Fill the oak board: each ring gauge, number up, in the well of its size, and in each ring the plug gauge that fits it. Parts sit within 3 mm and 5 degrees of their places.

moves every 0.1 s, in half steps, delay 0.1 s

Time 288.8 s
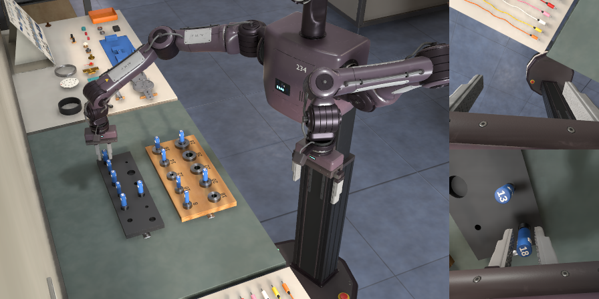C538 R387830658500600500401500484028e449725684 L553739512500600500430500572110e624667539

hold
R503498501500500500472
R503498501
hold
hold
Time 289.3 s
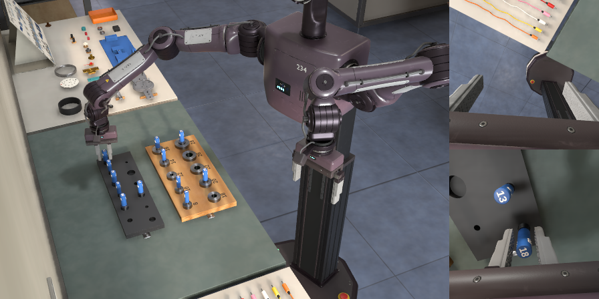C538 R387830658500600500401500484028e449725684 L553739512500600500430500572110e624667539

hold
hold
hold
hold
R504476501
R504452501
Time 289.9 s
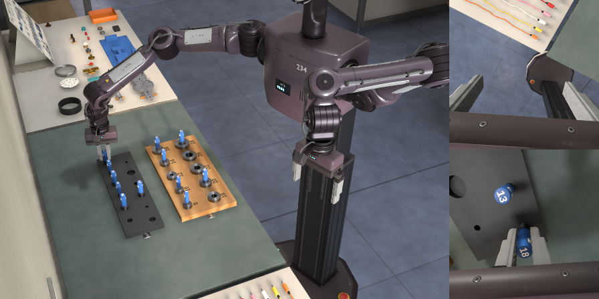C538 R387830658500600500401500484017e449725684 L553739512500600500430500572110e624667539

R508428499
R517414494e500456525
R544420480
R571440467
R587464459
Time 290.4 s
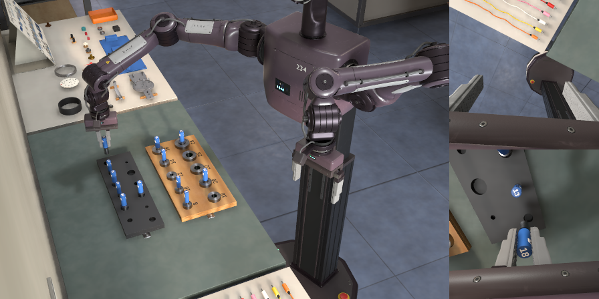C538 R391812656500600500401500484017e451716693 L553739512500600500430500572110e624667539

R595484456
R597496455
R596498454
R596498454e501498502
R597498455e497498492
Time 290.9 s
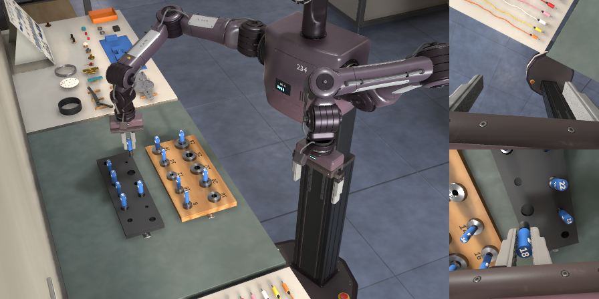C538 R416807644499600500401499484017e454715703 L553739512500600500430500572110e623667539

R596498454e494498483
R597500455e491498480
R594498454e488498470
R594498454e485498463
R595498456e484502455
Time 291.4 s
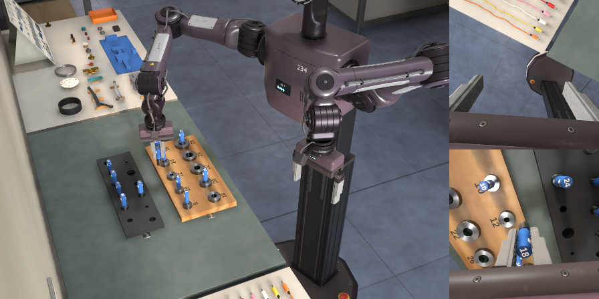C538 R443808631499600500401499484017e453714699 L554739512500600500430500572110e623667539

R595498456e484502448
R596498454e483500434
R596498454e484502425
R595504456e489492413
R591512457e493490407
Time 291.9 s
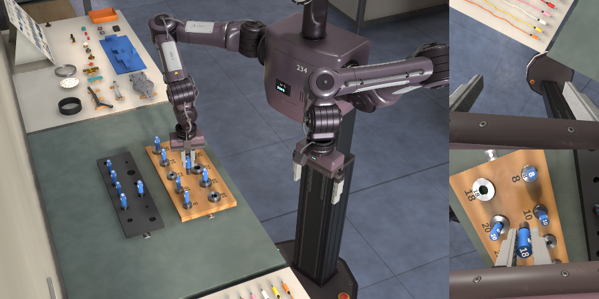C538 R469807618499600500401500484017e448714683 L554739512500600500430500572110e623667539

R576520463e499502413
R561530474e503518429
R537532485e504520456
R515528495
R503516501
